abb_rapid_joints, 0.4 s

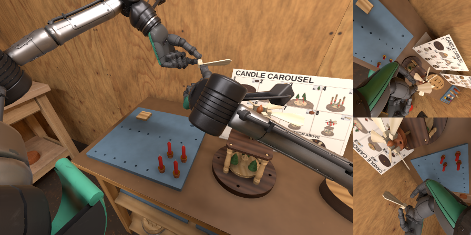R joints 78 -2 -72 105 17 -77 -122, 462 240 348, 76 59 27, 24 13 -96, 14, tips 15 26 124, 15 68 125, 6 43 75, -10 40 66, -22 39 59. L joints 133 73 -111 87 132 -81 106, 507 287 374, 15 -96 -24, -22 -27 94, 0, tips 16 -37 124, 17 -54 126, 6 -45 63, -10 -43 56, -22 -42 51. Torso joints 286. Base. Head 36 32. Camera 109 53 507, 64 50 -58, 59 -80 -5
T_ROB_R: MoveAbsJ [78.5,-1.6,-72.5,105.1,17.3,-76.6,-121.9], vmax, fine, tool0;
T_ROB_R: g_MoveTo 14.3;
T_ROB_R: Set_thumb [15.0,26.3,124.1];
T_ROB_R: Set_index [14.8,67.6,125.5];
T_ROB_R: Set_middle [6.4,43.4,74.5];
T_ROB_R: Set_ring [-10.0,40.4,66.1];
T_ROB_R: Set_little [-21.6,39.0,59.4];
T_ROB_L: MoveAbsJ [132.9,72.8,-110.7,87.4,132.5,-80.7,105.9], vmax, fine, tool0;
T_ROB_L: g_MoveTo 0.0;
T_ROB_L: Set_thumb [15.6,-37.3,124.0];
T_ROB_L: Set_index [16.6,-54.1,125.8];
T_ROB_L: Set_middle [6.2,-45.4,62.5];
T_ROB_L: Set_ring [-10.3,-43.1,55.7];
T_ROB_L: Set_little [-22.2,-42.0,50.6];
Set_torso [285.5];
Set_base [0.0,0.0,0.0];
Set_head [36.5,31.9];

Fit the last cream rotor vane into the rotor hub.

T_ROB_R: MoveAbsJ [79.9,-1.7,-73.2,103.5,18.2,-75.2,-121.4], vmax, fine, tool0;
T_ROB_R: Set_thumb [14.8,26.1,124.2];
T_ROB_R: Set_index [15.1,67.9,124.8];
T_ROB_R: Set_middle [6.3,44.0,74.0];
T_ROB_R: Set_ring [-10.0,40.4,66.3];
T_ROB_R: Set_little [-21.3,39.0,59.8];
T_ROB_L: MoveAbsJ [132.6,72.8,-110.8,87.3,132.5,-80.5,105.7], vmax, fine, tool0;
T_ROB_L: Set_thumb [17.0,-48.2,120.3];
T_ROB_L: Set_index [17.9,-42.4,120.8];
T_ROB_L: Set_middle [6.2,-45.5,62.6];
T_ROB_L: Set_ring [-10.6,-42.5,55.5];
T_ROB_L: Set_little [-21.8,-42.0,50.5];
Set_torso [287.0];
Set_base [-0.1,0.0,0.0];
